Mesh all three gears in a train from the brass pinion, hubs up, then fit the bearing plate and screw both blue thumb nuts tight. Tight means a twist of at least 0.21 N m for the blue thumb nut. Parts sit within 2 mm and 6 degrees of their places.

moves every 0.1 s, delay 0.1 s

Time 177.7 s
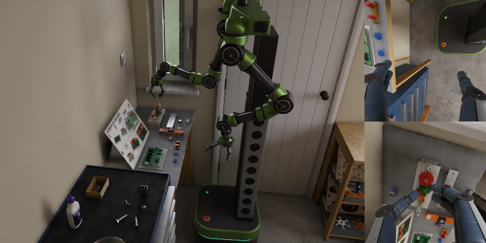C531 R450766791499600501598501519024t500479645i512520646m488520646e546720759 L551790645463592513591539485126t500575645i512426647m488426647e628690624

R501477500e501472500 L500477500e498474500
R501484500e501478500 L501484500e498481500
hold
hold
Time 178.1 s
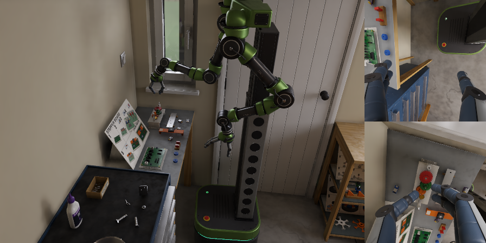C531 R450759792499600501598501519024t500479645i512520646m488520646e546710759 L551783645463592513591539485126t500575645i512426647m488426647e628681624

hold
hold
R505506496500501500500
R511515492500503500500
R519527487500506500500
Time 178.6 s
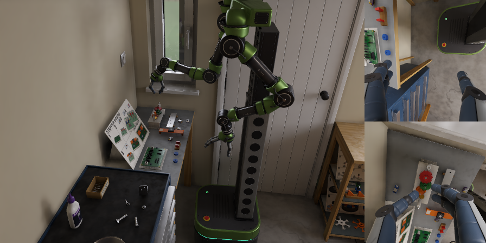C531 R450759791499600501598501519024t500479645i512520646m488520646e547710759 L551783645463592513591539485126t500575645i512426647m488426647e628681624

R526536483500509500500
R532542478499511500500
R536546475499513500500
R539548476500513500500
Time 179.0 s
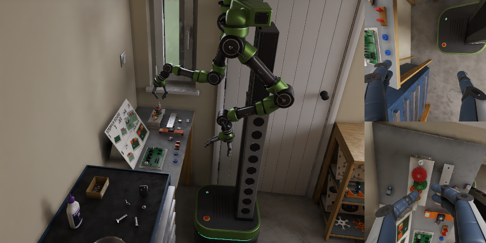C531 R457769787500600501599500511024t500479645i512520646m488520646e555712755 L551783645463592513591539485126t500575645i512426647m488426647e627681622

R540548478500513500500
R538546479500512500500
R533542480500511500500 L500500500
R525534484500509500500
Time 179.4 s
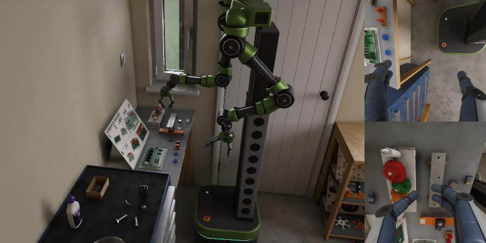C531 R471786779500600500600500495024t500479645i512520646m488520646e569713749 L551783645463592513591539485126t500575645i512426647m488426647e627681622

R518525488500507500500
R511516492
R506509496
R502505498
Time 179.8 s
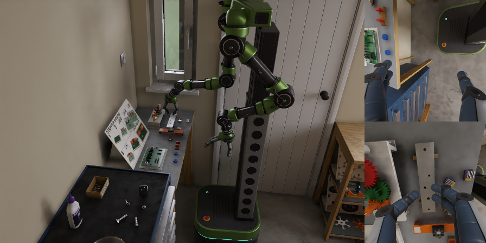C531 R477794775500600500599500488024t500479645i512520646m488520646e573713748 L551783645463592513591539485126t500575645i512426647m488426647e627681622

R501502499
hold
hold
R501509501499501499500t500495500i500505500m500505500
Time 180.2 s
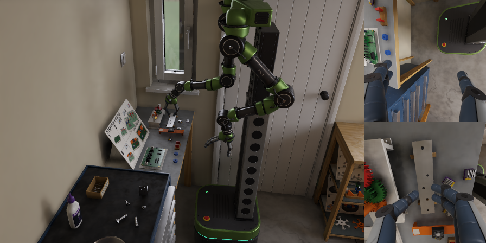C531 R477795775500600500599500487024t500479645i512520646m488520646e573713748 L551783645463592513591539485126t500575645i512426647m488426647e627681622

R502518502499501497500t500487500i500513500m500513500
R502525503499501497500t500486500i500515500m500515500
R502528503500501497500
R501526502t500495500
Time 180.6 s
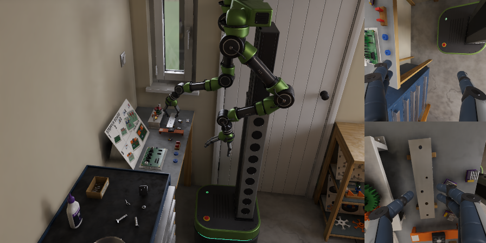C531 R478801775503600499599497486049t500467645i512532647m488532647e570713749 L551783645463592513591539485126t500575645i512426647m488426647e627681622

R500522500
R500515499
hold
R500503500
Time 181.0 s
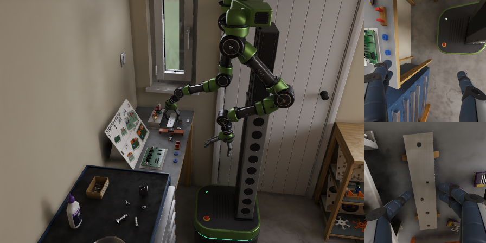C531 R478808775504600500599496486055t500464645i512536646m488535646e567713750 L551783645463592513591539485126t500575645i512426647m488426647e627681622

hold
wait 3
Rt500504500i500496500m500496500
Rt500505500i500495500m500495500
Rt500505500
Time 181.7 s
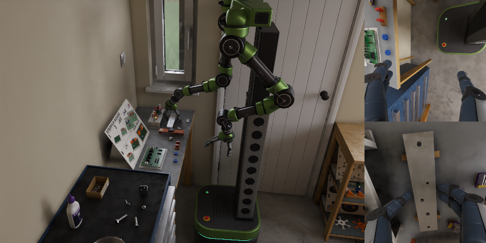C531 R478808775504600500599496486052t500465645i512534646m488534646e566713750 L551783645463592513591539485126t500575645i512426647m488426647e627681622

Rt500505500i500495500m500495500
Rt500505500i500495500m500495500
Rt500501500i500495500m500495500
Ri500500501m500499500
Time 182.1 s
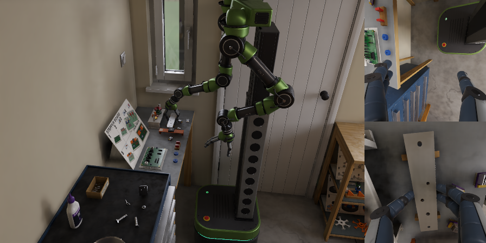C531 R478808775504600500599496486042t500470646i512528647m488528647e566713750 L551783645463592513591539485126t500575645i512426647m488426647e627681622

Rt500510498i500494499m500494499
Rt500520494i500487496m500487496
Rt500526490i500481494m500481494
Rt500524491i500481494
Ri500480494m500480494
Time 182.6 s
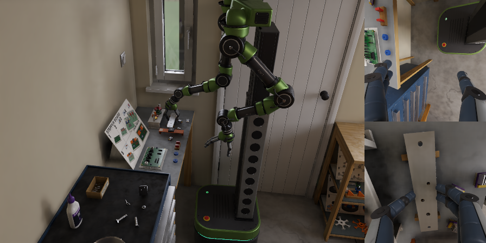C531 R478808775504600500599496486038t500473645i512528647m488528646e566713750 L551783645463592513591539485126t500575645i512426647m488426647e627681622

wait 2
R500497500
R500488500
R500476501
R499463501500497500500
R498454500499492500500
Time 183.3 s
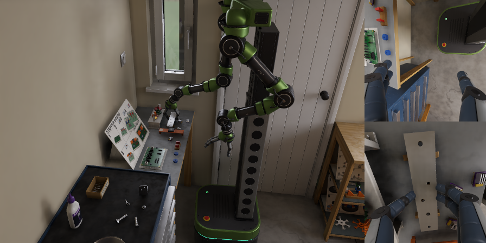C531 R478804776504600500599496486038t500473645i512528647m488528646e569713749 L551783645463592513591539485126t500575645i512426647m488426647e627681622

R496450500499483499500
R495452501500474498500
R493459502500467498500
R492468502500464498500
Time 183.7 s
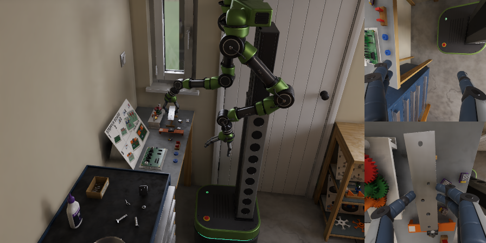C531 R476789776505600500600495505038t500473645i512528647m488528646e570713749 L551783645463592513591539485126t500575645i512426647m488426647e627681622

R492476502500463498500
R493482501500462498500
R493486501501462498500
R493490501501462498500
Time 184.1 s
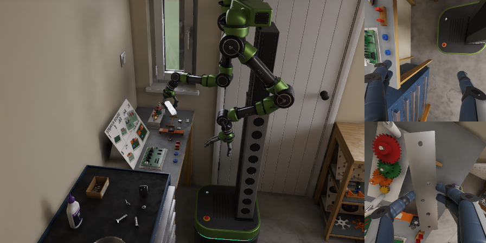C531 R474782776506600503591493540038t500473645i512528647m488528646e566713750 L551783645463592513591539485126t500575645i512426647m488426647e627681622

R492491501501463499500
R493493501501463499500
R492493501501463498500
R493495501502462498500
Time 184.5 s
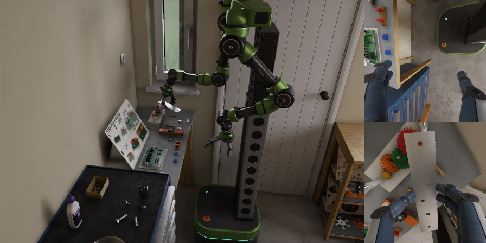C531 R472779777506600507567491573038t500473645i512528647m488528646e560712753 L551783645463592513591539485126t500575645i512426647m488426647e627681622

R492496500503462498500
R493498500503463498500
R493499500504463499500
R494500500505463499500
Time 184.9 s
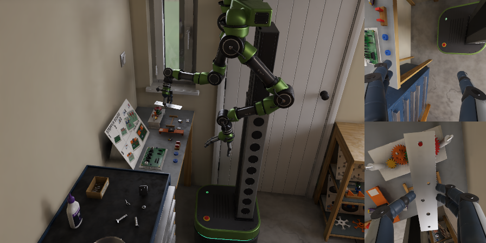C531 R469778777503599513526486595038t500473645i512528647m488528646e552711756 L551783645463592513591539485126t500575645i512426647m488426647e627681622

R494500499505463500500
R494500499506463500500
R495500499506464500500
R494500500506464501500
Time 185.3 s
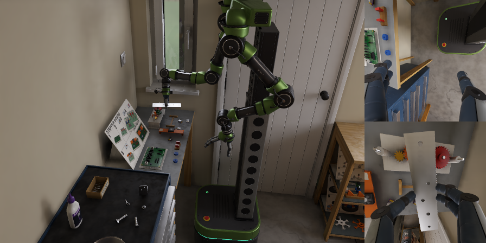C531 R467778777497598519491481598038t500473645i512528647m488528646e548711756 L551783645463592513591539485126t500575645i512426647m488426647e627681622

R494500500505464501500
R494500501505463502500
R494500501505463502500
R494500502504463503500
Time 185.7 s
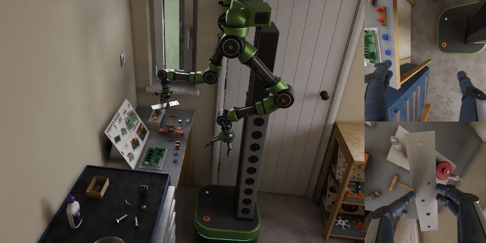C531 R465778777488597522454475585038t500473645i512528647m488528646e546710756 L551783645463592513591539485126t500575645i512426647m488426647e627681622

R494500502503463503500
R494500501502463503500
R494501501502463502500
R494502501502463502500
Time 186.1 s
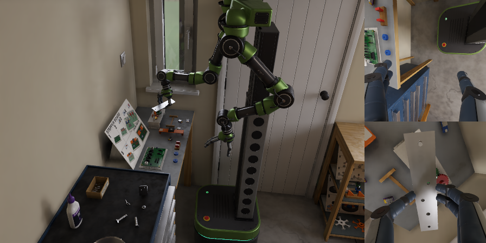C531 R462779778475595517422470554038t500473645i512528647m488528646e545710756 L551783645463592513591539485126t500575645i512426647m488426647e627681622

R494503502501464500500
R494504502500467498500t500523492i500479493
R496503501499476493500
R497502501498486491500
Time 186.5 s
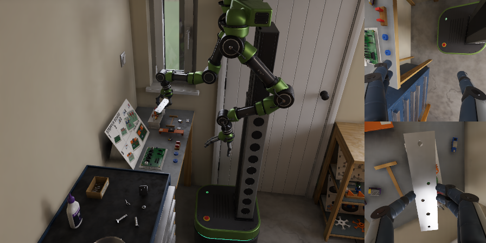C531 R460780778470595508408469524038t500473645i512528647m488528646e543709756 L551783645463592513591539485126t500575645i512426647m488426647e627681622

R498501500498494492500
R500501501
R501500500500500497500
hold
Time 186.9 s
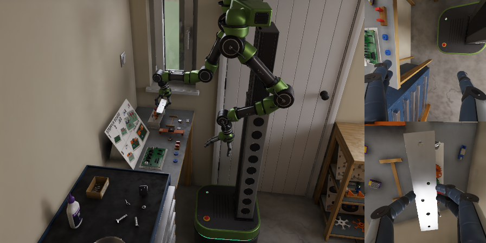C531 R460781778477597502404477513038t500473645i512528646m488528646e537708758 L551783645463592513591539485126t500575645i512426647m488426647e627681622

hold
R501499500500500500500
hold
hold
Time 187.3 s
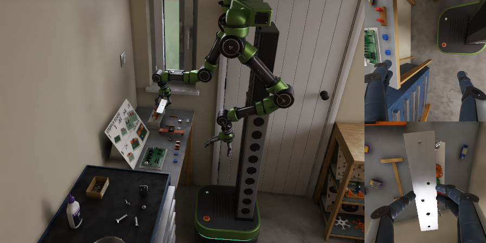C531 R460781778478598503403478513038t500473645i512528646m488528646e537707758 L551783645463592513591539485126t500575645i512426647m488426647e627681622

hold
R500499500
R498499500500500499500
R495499500500500498500
R493499500
R493499500500500498500
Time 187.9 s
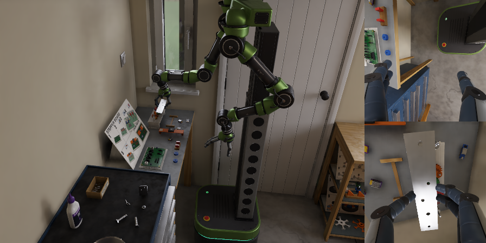C531 R459781778479598503403479513038t500473645i512528646m488528646e535707758 L551783645463592513591539485126t500575645i512426647m488426647e627681622

R492499500500500498500
R493499500500500497500
R493499500500500497500
R493499500500500497500
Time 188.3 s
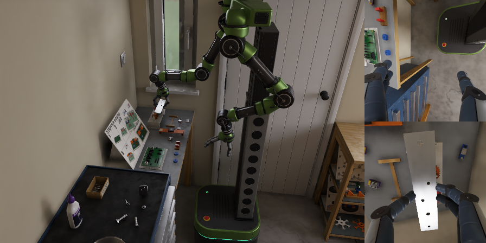C531 R456781778482598503403482513038t500473645i512528646m488528646e530704759 L551783645463592513591539485126t500575645i512426647m488426647e627681622

R493500500500500497500
R492499501500500497500
R493499500500500496500
R493499500500501496500
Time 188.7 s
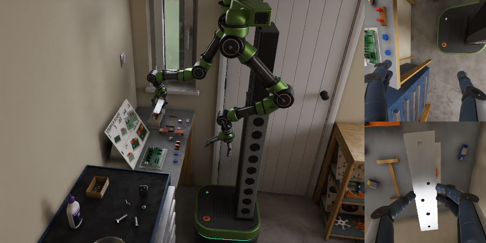C531 R454781778485599503402485513038t500473645i512528646m488528646e526703760 L551783645463592513591539485126t500575645i512426647m488426647e627681622

R494500500500501496500
R493500500500500495500
R492500500500500495500
R493500500500500495500
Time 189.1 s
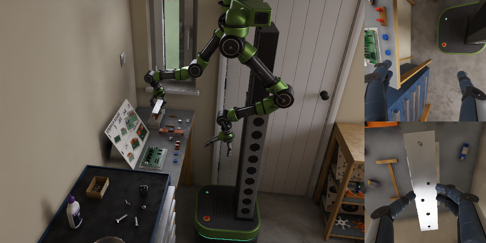C531 R452782779490599503401490514038t500473645i512528646m488528646e520699761 L551783645463592513591539485126t500575645i512426647m488426647e627681622

R495501500500500496500t500522493m500479494
R497502501
R499504501
R499505501
